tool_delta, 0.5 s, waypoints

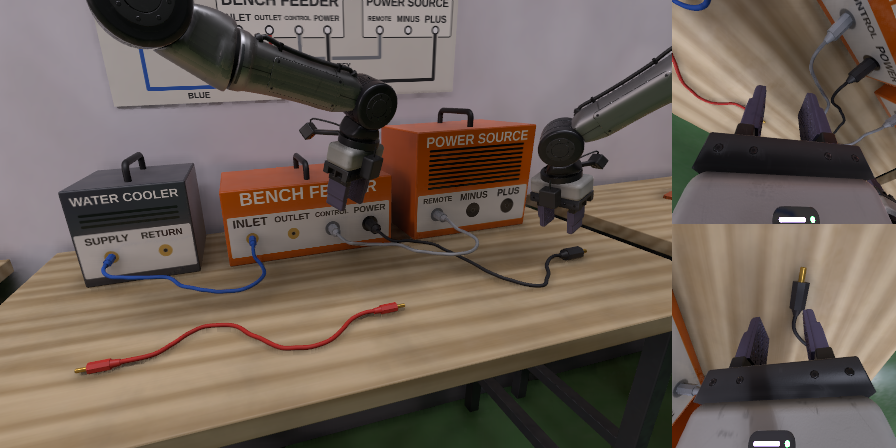R 454 268 719, 24 96 16, 54 1 -84, 44. L 11 181 650, -22 96 19, 65 0 76, 42. Base. Camera 351, -1 34 94, 100 4 0

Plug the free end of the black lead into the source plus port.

R507518513495500515500 L495496491502500494500 B500500500
